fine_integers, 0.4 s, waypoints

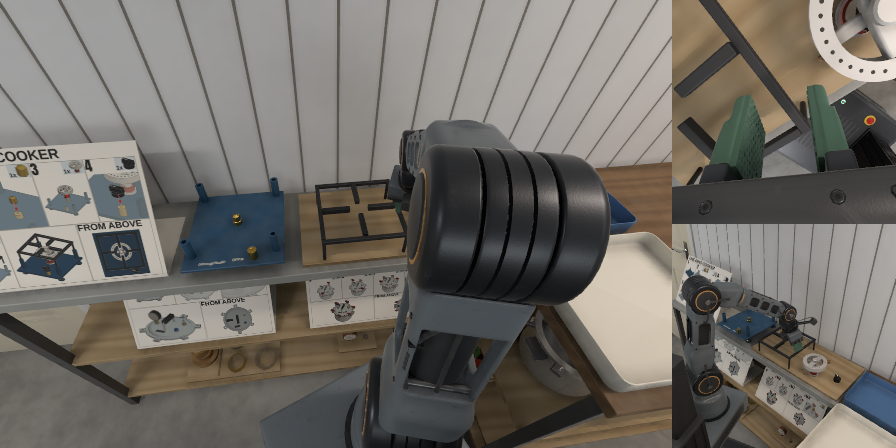R 383 -242 932, 23 -22 -95, -72 -70 -1, 34. Base. Head -27 47. Camera 11 130 1407, 61 -31 -73, -45 -89 0
38324,-24224,93156,27494,-11676,4547,3378,0,0,0,-4708,8190

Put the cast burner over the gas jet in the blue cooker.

33267,-32376,93747,29658,-5356,6136,3378,0,0,-1,-4706,8187
